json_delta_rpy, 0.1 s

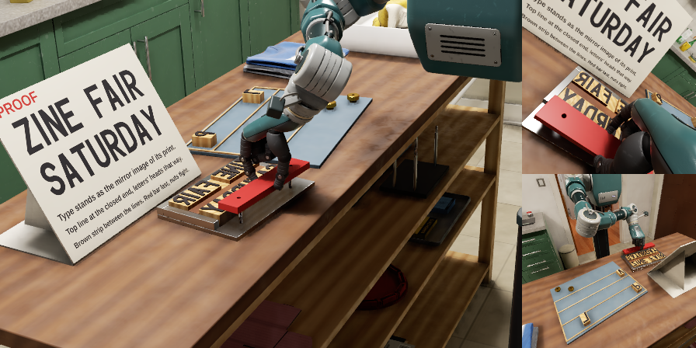R 358 92 56, -1 0 -100, 99 -12 -1, 20, tips 16 23 124, 16 71 125, 7 45 62, -10 43 56, -22 42 51. Base. Camera -291 1236 664, 45 -79 -41, -88 -48 -5

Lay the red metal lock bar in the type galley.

{"arm": {"position": {"x": 0.2, "y": -0.1, "z": -1.5}, "rotation": {"roll": -0.2, "pitch": -0.1, "yaw": 0.2}, "grip": 0.05}}
